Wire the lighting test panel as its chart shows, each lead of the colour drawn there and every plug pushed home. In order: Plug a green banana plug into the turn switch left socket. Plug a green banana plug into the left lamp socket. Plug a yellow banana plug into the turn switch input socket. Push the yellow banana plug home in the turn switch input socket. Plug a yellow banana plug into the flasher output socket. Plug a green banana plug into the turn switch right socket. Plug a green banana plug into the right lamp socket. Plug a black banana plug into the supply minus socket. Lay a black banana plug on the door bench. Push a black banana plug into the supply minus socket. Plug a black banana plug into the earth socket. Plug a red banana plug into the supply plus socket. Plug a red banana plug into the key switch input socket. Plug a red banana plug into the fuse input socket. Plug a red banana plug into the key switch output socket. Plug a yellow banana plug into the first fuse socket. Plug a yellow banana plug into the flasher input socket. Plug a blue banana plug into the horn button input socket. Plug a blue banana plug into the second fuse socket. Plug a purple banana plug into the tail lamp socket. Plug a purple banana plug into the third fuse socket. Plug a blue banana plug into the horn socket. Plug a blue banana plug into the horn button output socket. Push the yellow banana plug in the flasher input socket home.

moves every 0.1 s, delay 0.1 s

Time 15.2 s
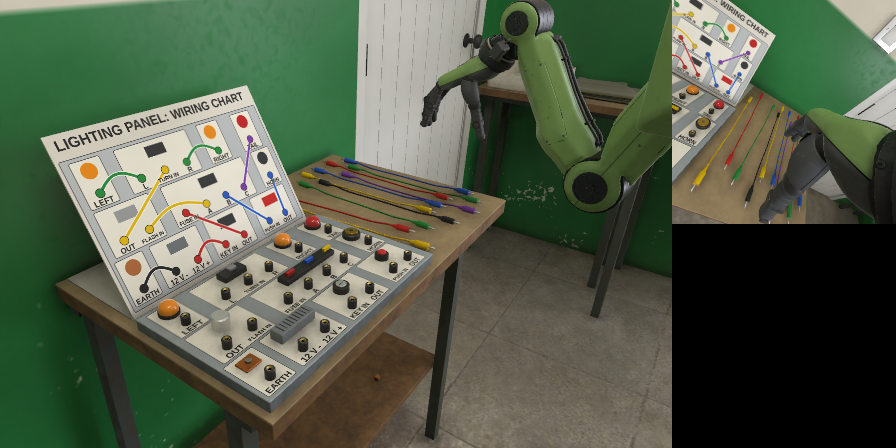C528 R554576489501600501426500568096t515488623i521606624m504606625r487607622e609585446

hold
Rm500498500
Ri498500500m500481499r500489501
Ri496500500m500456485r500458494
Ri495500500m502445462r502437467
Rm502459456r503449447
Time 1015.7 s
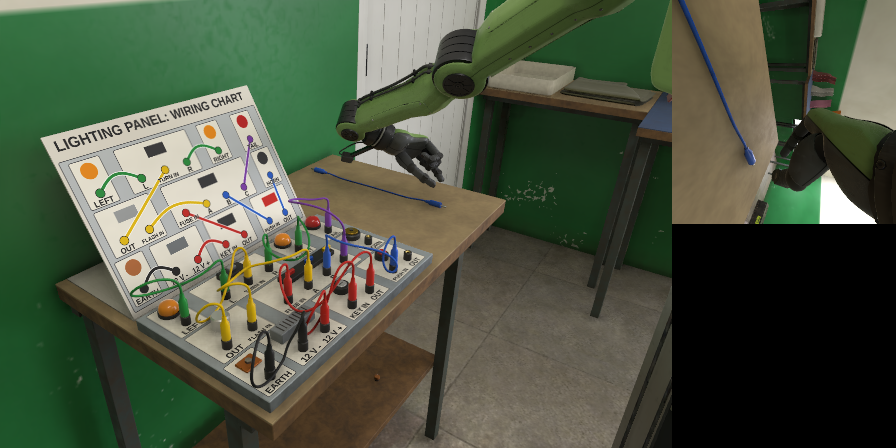C528 R556615516564557448562501578011t515528624i515565625m507543574r490541566e554544474

hold
R500500500
hold
R500502500
R500505499501500501500
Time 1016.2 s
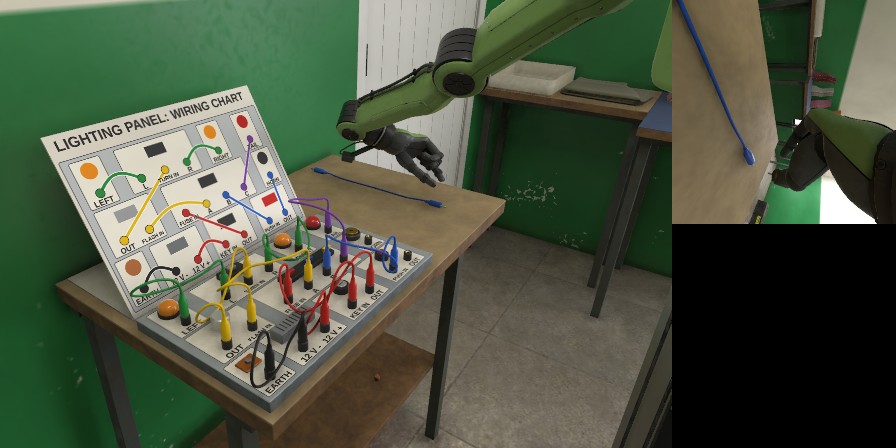C528 R556615516564557448562501578011t515528624i515565625m507543574r490541566e554544474

R499510499502500502500
R499514499503499503500
R499516500504499504500
R500516500504499505500
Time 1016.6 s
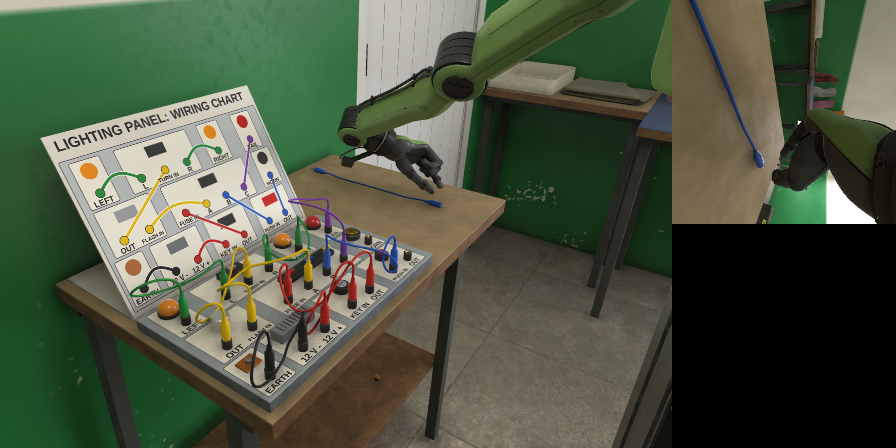C528 R556620516562561451562501579011t515528624i515565625m507543574r490541566e554545473

R500515499504500505500
R500513499504500504500
R500510500503499503500
R501508500502499502500
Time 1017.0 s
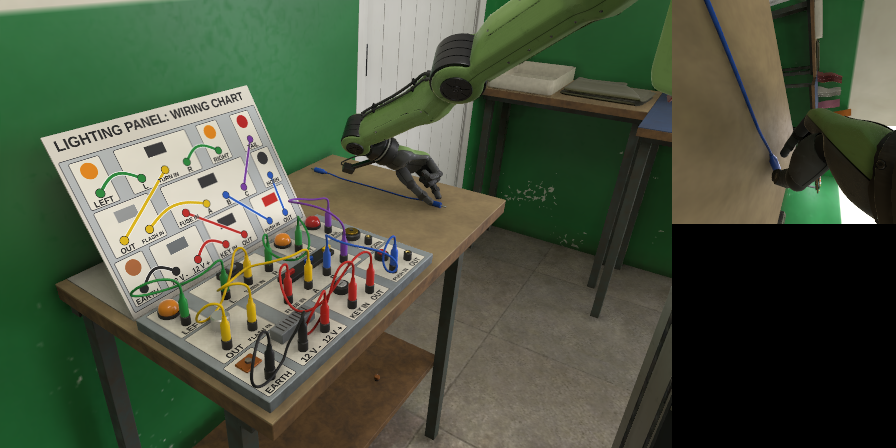C528 R556626516559567454562500579011t515528624i515565625m507543574r490541566e553546472

R500505500501500502500
R500503499
R499501499501500501500
hold
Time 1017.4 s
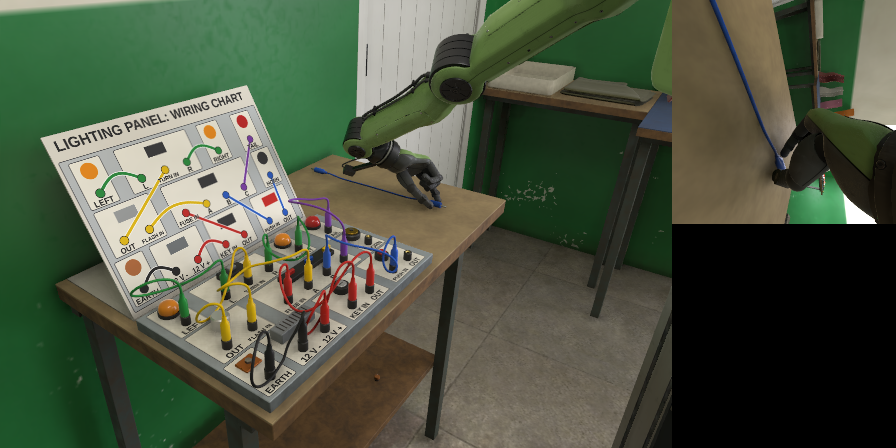C528 R556628516557569455561500579011t514529624i515566625m507543574r490541566e552546471

hold
R500502500t501499500
Rt501503500i501495500
Rt501504500
Ri501494500
Rt501504500i501493499
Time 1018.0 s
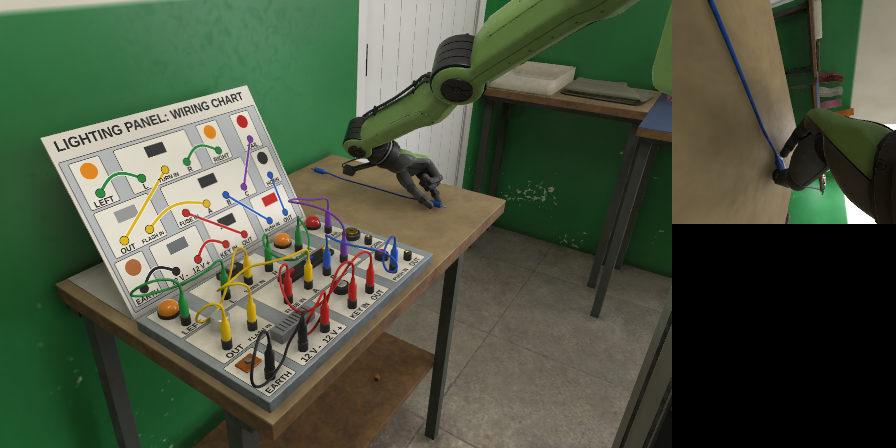C528 R556628516557569456561499579009t514530624i515565626m507543574r490541566e553546471

Rt500504500i501492499
Rt500504500i501492499
Rt500504500i501492499
Rt500504500i501491499
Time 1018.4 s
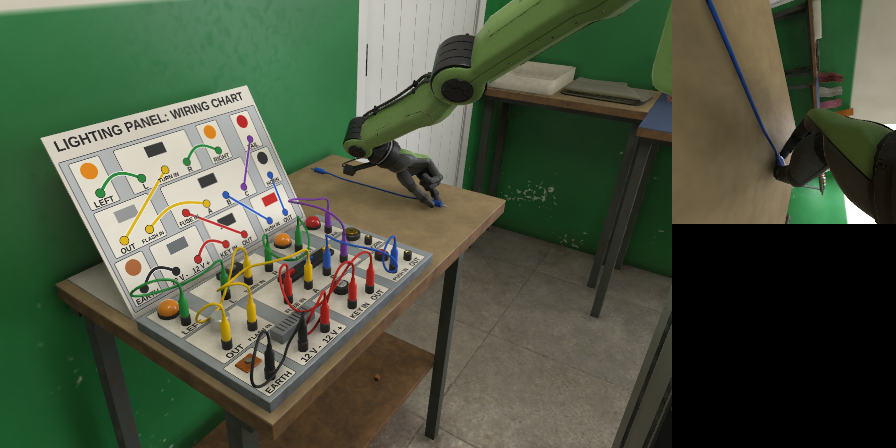C528 R556628516557569456561499579003t515535624i515562626m507543574r490541566e553547471

Rt500502500i501490499
Rt501505498i502490497
Rt502515494i504480492m500500498r500500498
Rt504525489i506471486m500500497r500500497
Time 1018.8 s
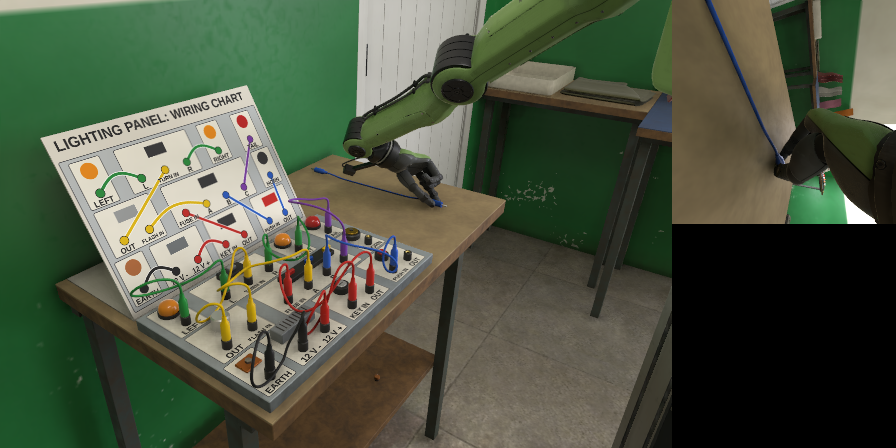C528 R556628516558569456561499579001t515536625i515561627m507543574r490541566e553547472

R499503498t503526488i506469485m500500497
Ri506469485m500500497r500500497
Rm500500497r500500497
Rm500500497
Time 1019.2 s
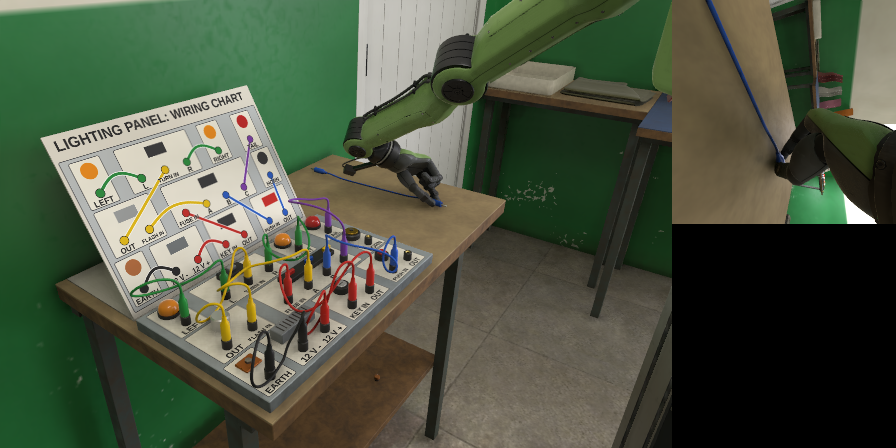C528 R556628516558569456562499579000t515538623i515560626m507543571r490541562e553547471

Rm500500497r500500497
hold
R499501498m500500497r500501497
R499500498499500500500
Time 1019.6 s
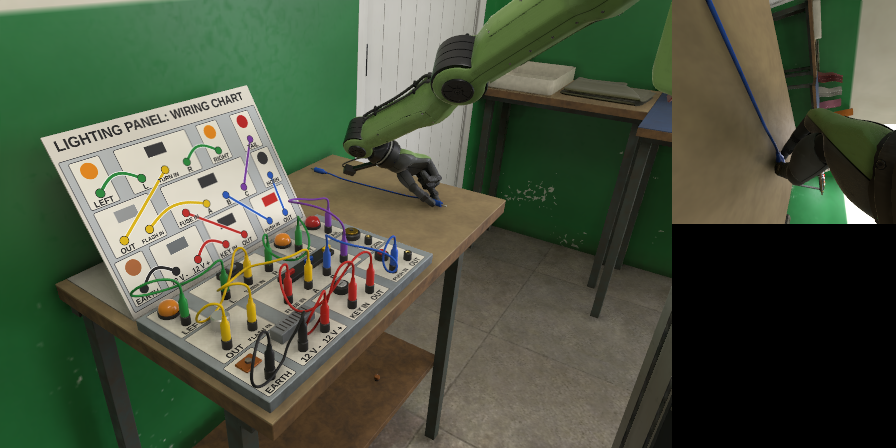C528 R556628516558569456561499579000t515539623i515560626m507544567r490541559e553547471

R498496499499502500500t503525489m500500497r500501498
R498491501499503499500t502518493i504476490r500501499
R498486503499504498500t501510497i503484494m500501498r500501499
R499485502499504498500r500501499
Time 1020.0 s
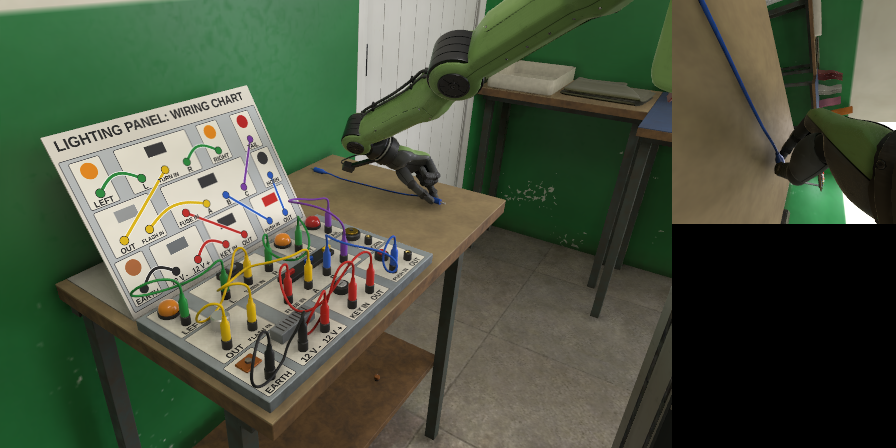C528 R555625516557568454563499577000t515538624i518559627m507544564r490542556e552545472

R499488501t502511496
R500493501500502499500t503513496
R501497500t503514495i501486495
R500498500
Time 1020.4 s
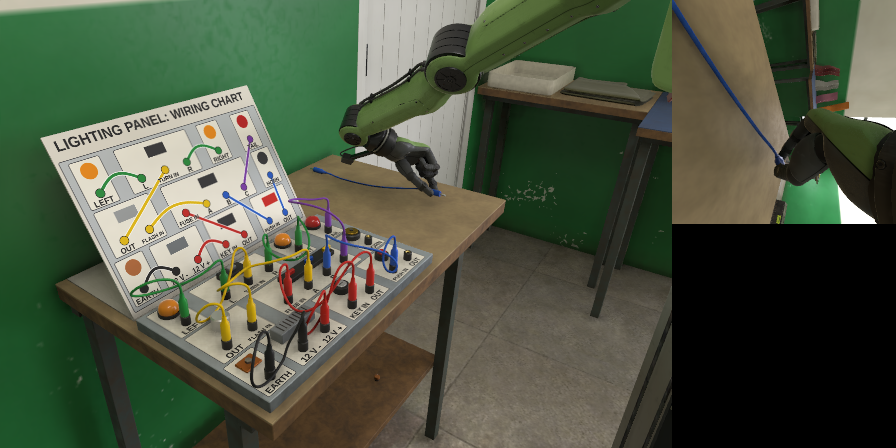C528 R555621517556567451567499575001t515536624i517558626m507545563r490543556e551542473

hold
hold
hold
hold
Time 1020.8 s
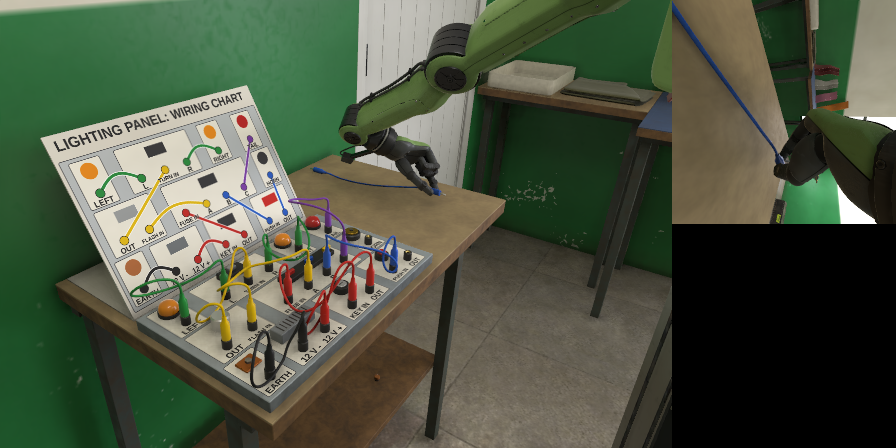C528 R555621517556567451567499575000t515536624i516558626m507545563r490543556e551542473

R500501499
hold
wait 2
R500498500
R500492500e500493500
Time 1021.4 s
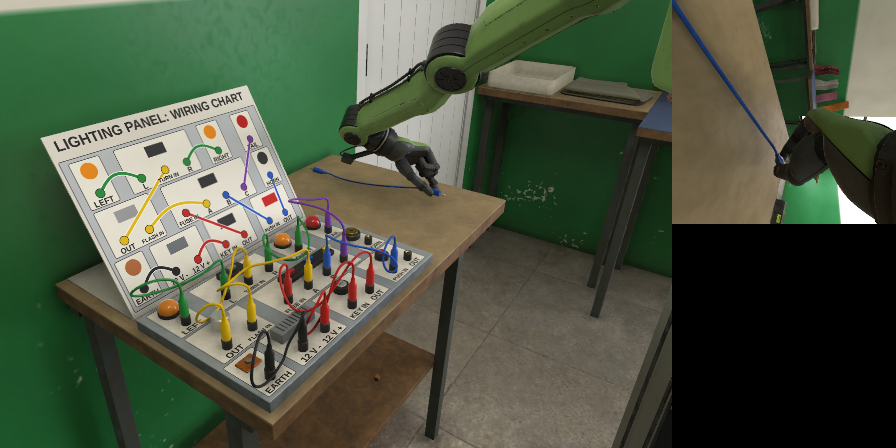C528 R555621516556567451567499575000t515536624i516558626m507545563r490543556e551542473

R500484500e500484500
R501477500e500479500
R501472499e501477501
R501472499e501477501
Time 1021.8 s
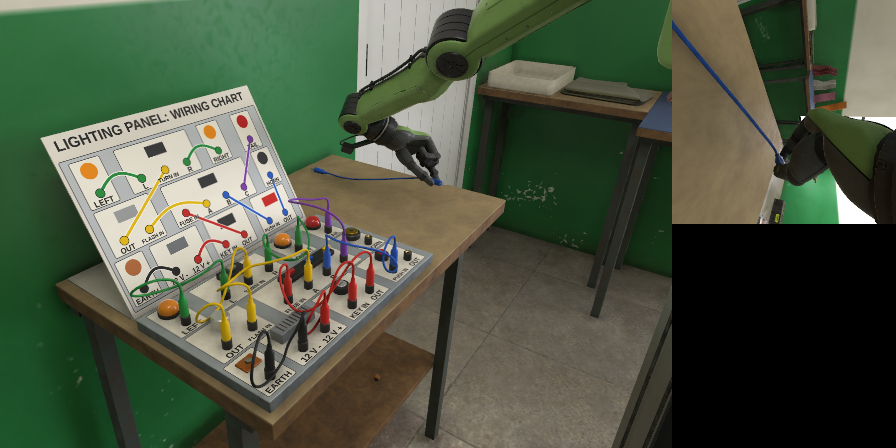C528 R555614517556566451567499575000t515536624i516558626m507545563r490543556e551537473

R501475499e500477500
R501477499500499501500e500478500
R501477499e500478500
R501478499e500478500
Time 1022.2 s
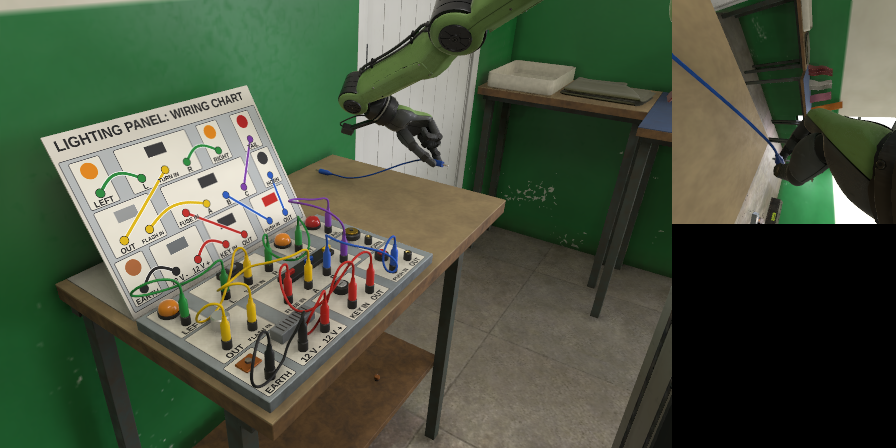C528 R555603517557566451567499575000t515536624i516558626m507545563r490543556e551526474

R501483498e499479499
R500491498
R500497499
hold
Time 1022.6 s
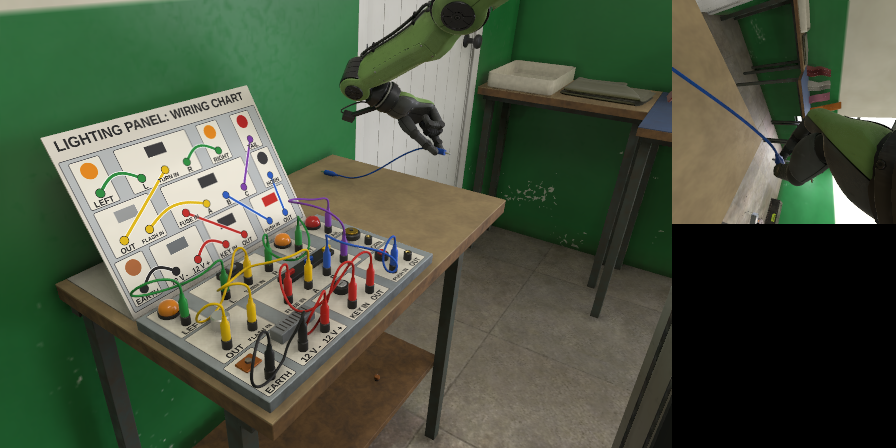C528 R555597516556566451566499575000t515536624i516558626m507545563r490543556e551518473

hold
hold
hold
hold
hold
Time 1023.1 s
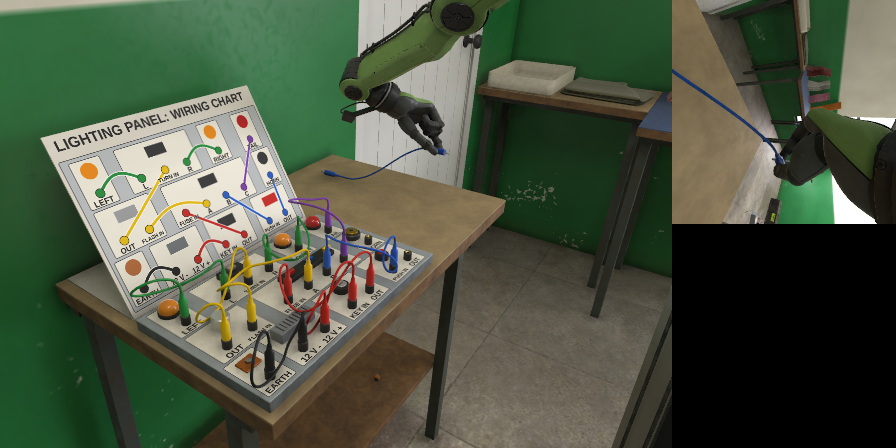C528 R555597516556566451566499575000t515536624i516558626m507545563r490543556e551519473

hold
R499499501499498500500
R499498502498496500500
R499496504497493499500
R498495506496489499500
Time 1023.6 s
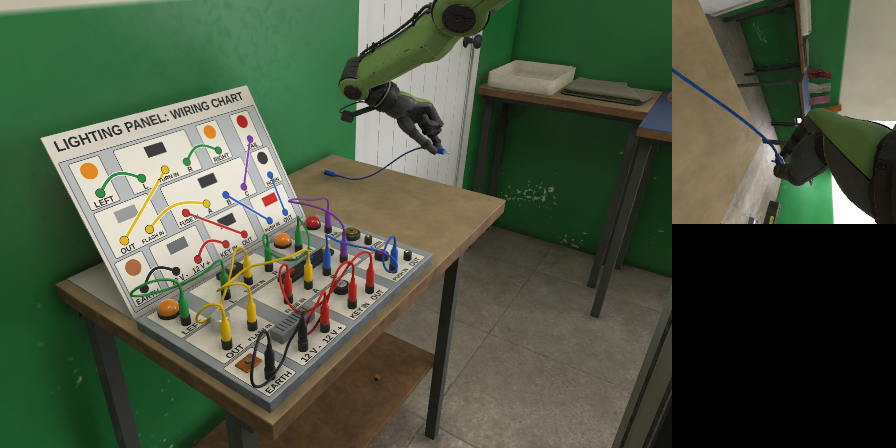C528 R555597517558565451564500577000t515536624i516558626m507545563r490543556e552519473

R498493508494486498500
R498492508494484498500
R497491508494483499500
R497491508495483499500
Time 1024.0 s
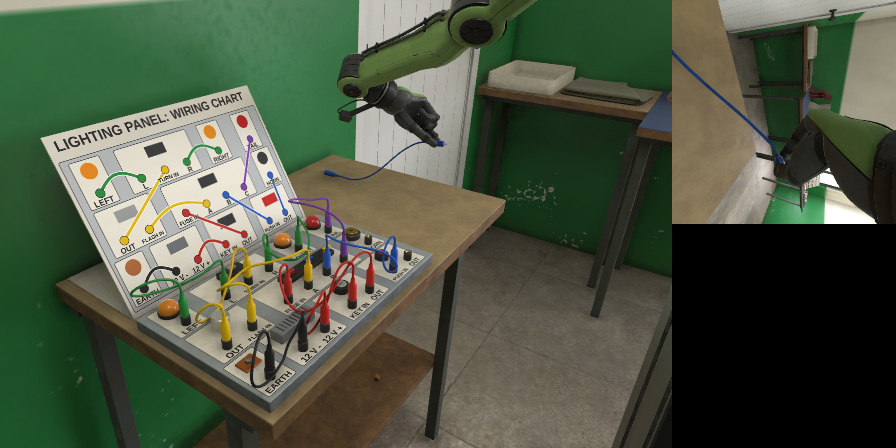C528 R554594520568560459548505588000t515536624i516558626m507545563r490543556e560524475

R498490508496482499500
R498489508497482499500
R497488508498482500500
R496488507499483500500
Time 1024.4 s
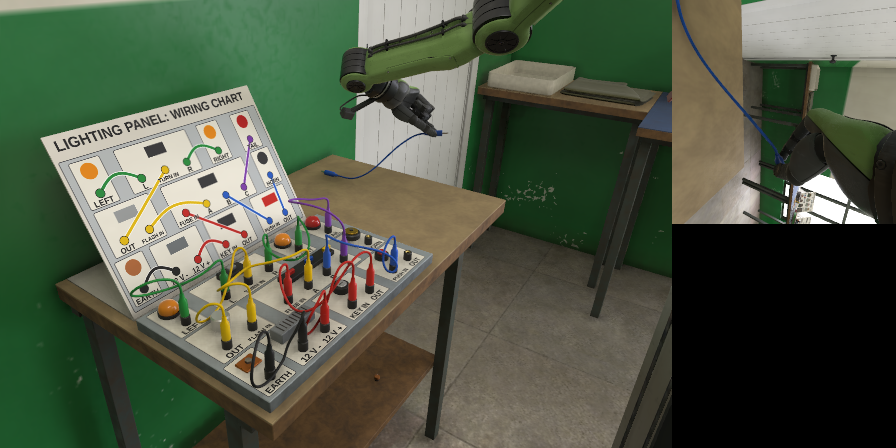C528 R553590524578557475523510597000t515536624i516558626m507545563r490543556e570527478

R497486506500482499500
R497484505500482499500
R498482503501482499500
R499481502502483499500
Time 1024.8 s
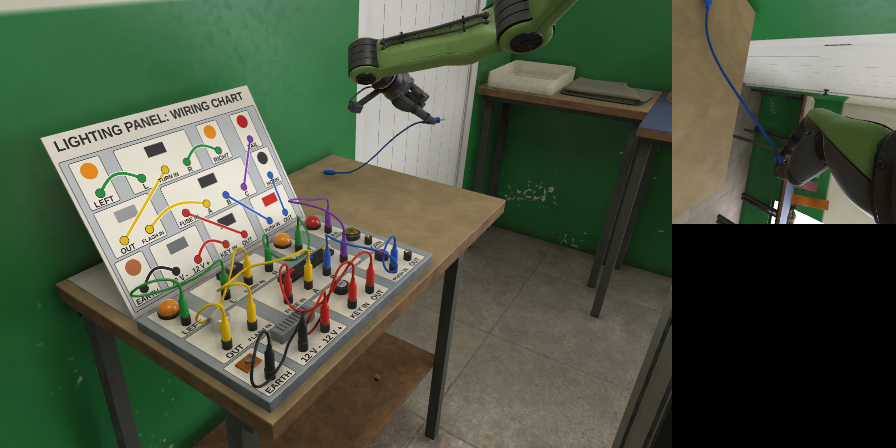C528 R551584528583556497497510599000t515536624i516558626m507545563r490543556e580527482

R500480501503483499500
R500479500503483498500
R500477498504483498500
R502477497504483498500
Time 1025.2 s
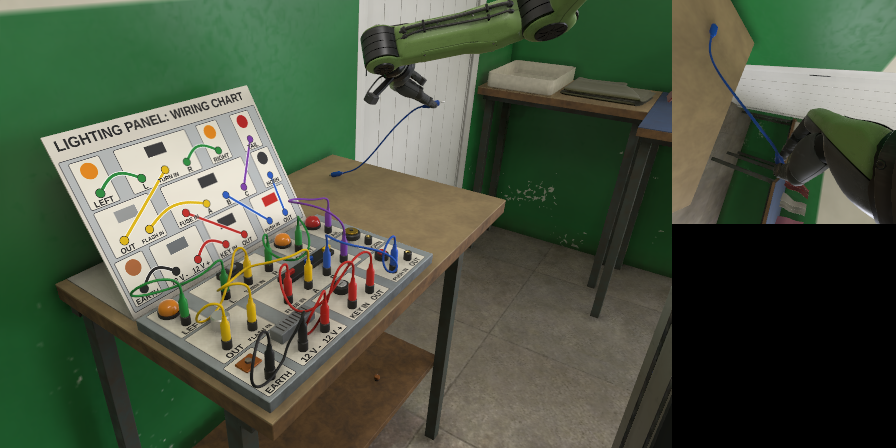C528 R550575529581554521471506595000t516536624i516558626m507545563r490543556e590522488

R503478496505483497500
R504478495505483496500t502517494i503484494
R505477495505484496500t501514495i502487496
R505476495506484496500
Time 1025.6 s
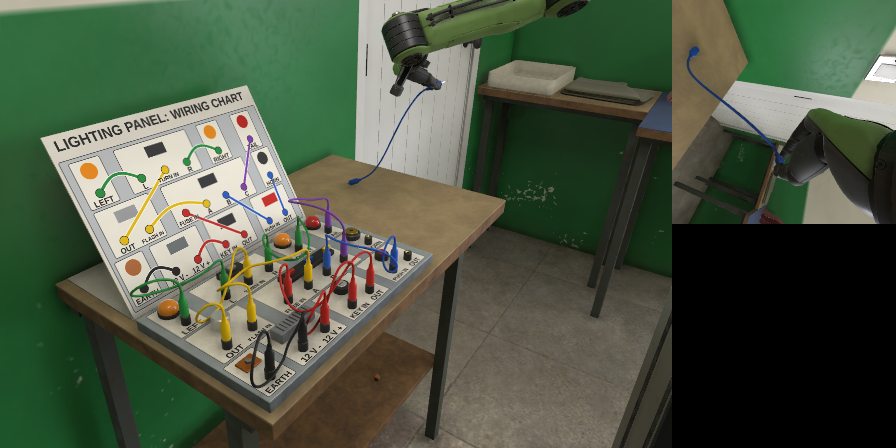C528 R551565528575548545447502585000t516536624i516558626m507545563r490543555e598513495

R503475496507484496500
R500475497507485496500t502515495i503484494
R495476501508488498500t501513496i502485495
R490477504508491501500
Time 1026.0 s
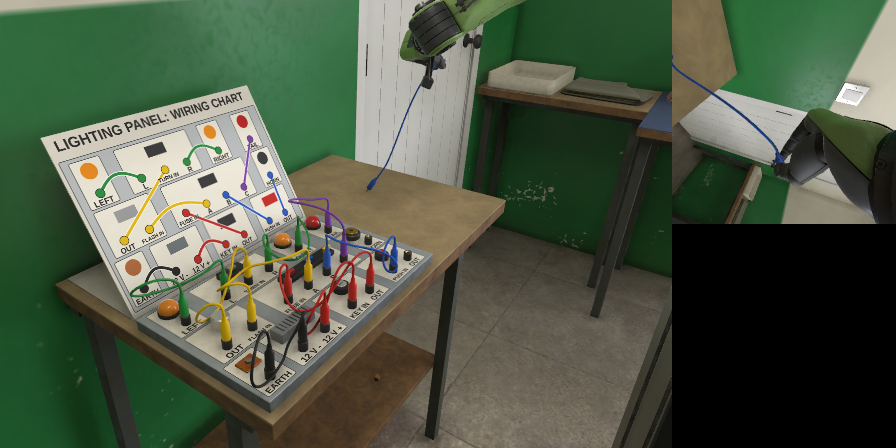C528 R552555527564538567428497570000t515537624i516559626m507545563r490543555e600497502

R486479507508494503500
R485480508507496504500
R485480510507498506500
R484480512507499508500
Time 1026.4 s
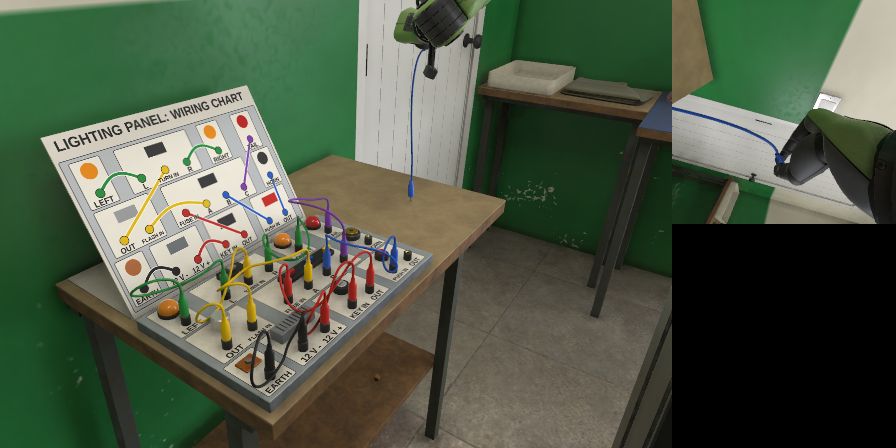C528 R546545530555532577422487561000t515537624i516559626m507545563r490543555e593485505

R485482512506499508500
R487484510505499507500
R490488506504499505500
R494492504503500503500
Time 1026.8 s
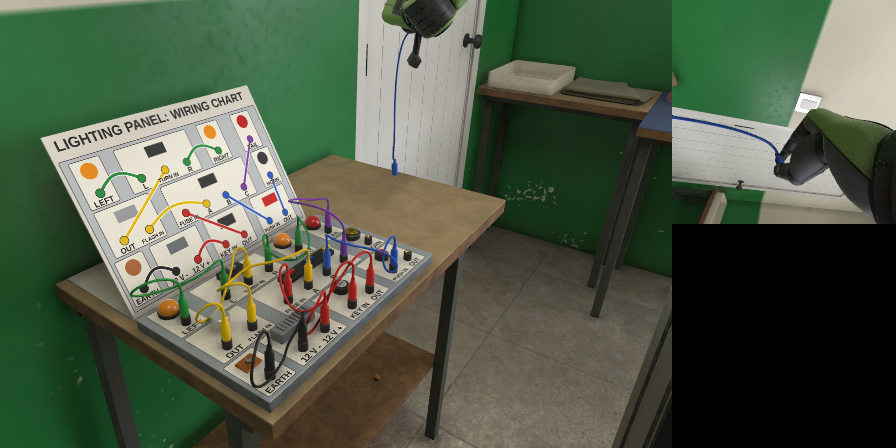C528 R539537536550530581423473558000t515537624i516559626m507545563r490543555e588479506

hold
hold
hold
hold
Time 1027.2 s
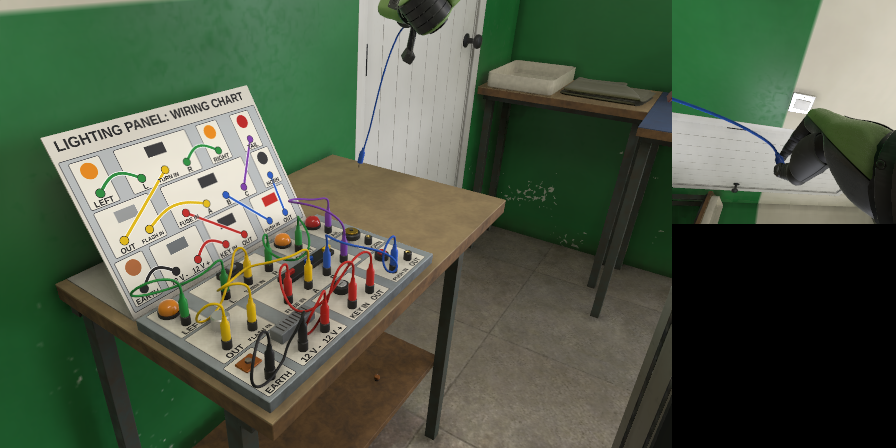C528 R537535537549530582424469557000t515537624i516559626m507545563r490543555e587478506

hold
B500500495
B500500482
B500500465
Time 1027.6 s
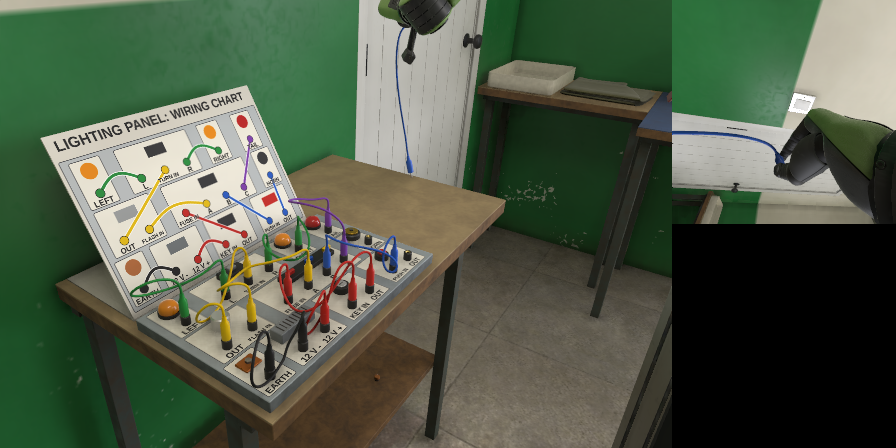C528 R538535537550530582424469557000t515537624i516559626m507545563r490543555e587478506

R502500501 B500500449
B500500438
B500500434
R501500500 B500500437
